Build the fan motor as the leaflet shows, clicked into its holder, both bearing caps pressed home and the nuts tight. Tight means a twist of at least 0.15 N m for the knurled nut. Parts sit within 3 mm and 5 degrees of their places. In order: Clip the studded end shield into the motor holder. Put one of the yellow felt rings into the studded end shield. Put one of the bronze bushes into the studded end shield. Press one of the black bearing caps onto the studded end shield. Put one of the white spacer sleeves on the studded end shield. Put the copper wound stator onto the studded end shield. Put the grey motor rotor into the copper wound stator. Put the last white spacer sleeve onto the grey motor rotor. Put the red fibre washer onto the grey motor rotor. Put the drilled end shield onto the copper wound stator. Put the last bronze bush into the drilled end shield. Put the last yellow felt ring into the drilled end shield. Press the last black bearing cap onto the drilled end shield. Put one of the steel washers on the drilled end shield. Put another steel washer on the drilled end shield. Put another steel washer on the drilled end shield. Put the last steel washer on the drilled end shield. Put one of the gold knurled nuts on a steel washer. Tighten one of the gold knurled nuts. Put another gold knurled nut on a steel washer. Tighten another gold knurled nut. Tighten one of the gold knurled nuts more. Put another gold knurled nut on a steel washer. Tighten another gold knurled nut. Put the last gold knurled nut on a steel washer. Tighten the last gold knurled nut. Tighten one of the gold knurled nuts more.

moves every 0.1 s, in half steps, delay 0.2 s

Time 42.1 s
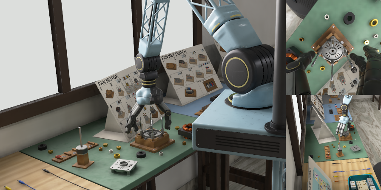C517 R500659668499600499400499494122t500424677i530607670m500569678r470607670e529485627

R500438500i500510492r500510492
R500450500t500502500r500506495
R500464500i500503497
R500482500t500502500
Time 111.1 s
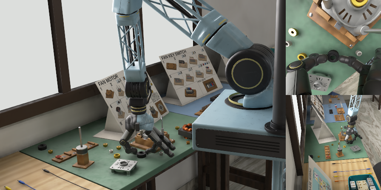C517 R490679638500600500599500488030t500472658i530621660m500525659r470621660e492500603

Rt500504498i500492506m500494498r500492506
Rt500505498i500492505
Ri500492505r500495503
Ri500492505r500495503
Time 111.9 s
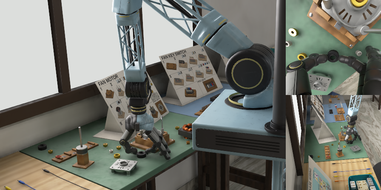C517 R490679638500600500599500487030t500472658i530603672m500525660r470605671e491500602

hold
R498498501t500507497m500490496r500496502
R498494501m500489495
R498490501t500508497i500497501m500488495
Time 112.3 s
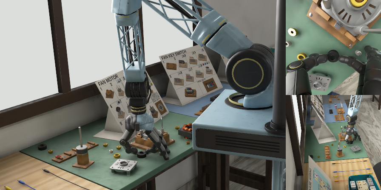C517 R490679638501600500599499488030t500472658i530601674m500525660r470601674e491500601

R500484500i500497501r500497501
R502480499i500497501r500497501
R502480499
R500482500i500498501r500498501
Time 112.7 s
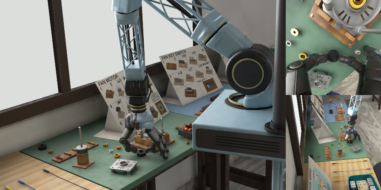C517 R490676638500600500599500487029t500472658i530597675m500525660r470597675e492497599

R499482503
R500482500
R500484500
R500490500
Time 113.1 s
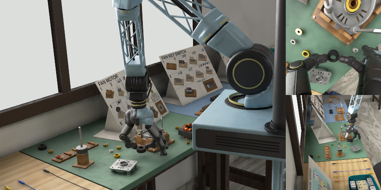C517 R490672639500600501599500487029t500472658i530595676m500525660r470595676e493495596

hold
hold
hold
R501484502500498500500
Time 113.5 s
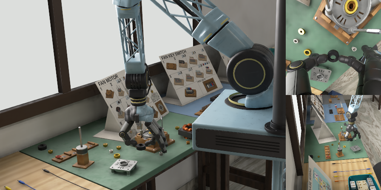C517 R490670638500600500599500488029t500472658i530595676m500525660r470595676e493494595

R502466504500492500500
R502446505500486500500
R503436507500484500500
R503428507500482500500
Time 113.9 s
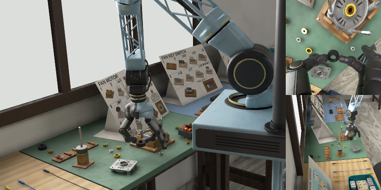C517 R490664639500600501600500493029t500472658i530595676m500525660r470595676e496490590

R504428509499482498500
R504430514499480498500
R506434519499478498500
R510452526500474500500
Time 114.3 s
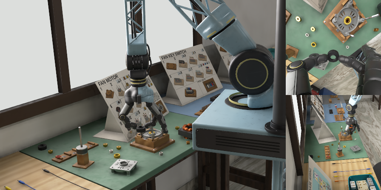C517 R491648641500600500600500507029t500472658i530595676m500525660r470595676e504480582

R512472532500470500500
R512488536499466498500
R514492540499466498500
R515496544500466500500
